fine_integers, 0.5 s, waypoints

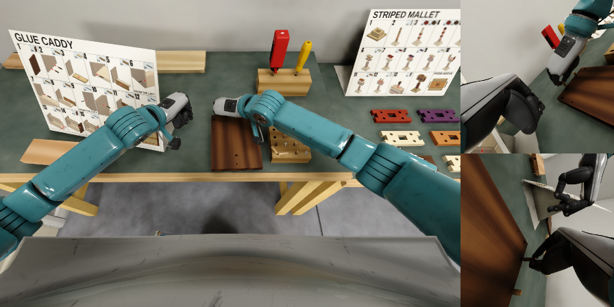R 567 12 853, 59 -1 -80, 17 98 12, 0, tips 14 41 124, 16 60 125, 6 44 68. L 507 125 894, 28 -19 -94, -89 31 -33, 0, tips 21 -44 80, 18 -47 124, 6 -43 75. Base. Head 0 62. Camera 119 0 1384, 47 0 -88, 0 -100 0
56662,1221,85318,2691,24926,775,0,1391,4100,12394,1574,6000,12484,634,4354,6799,50715,12487,89381,-17097,24392,-4938,0,2144,-4399,8023,1763,-4730,12440,611,-4339,7463,0,0,0,-11,10806

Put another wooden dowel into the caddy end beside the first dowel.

56739,1214,85097,2844,24994,1183,50,1392,4383,12306,1586,5687,12445,623,4345,6858,50717,12479,89384,-17097,24391,-4939,0,2143,-4411,7995,1688,-4792,12409,597,-4275,7473,-16,-6,0,-16,10799
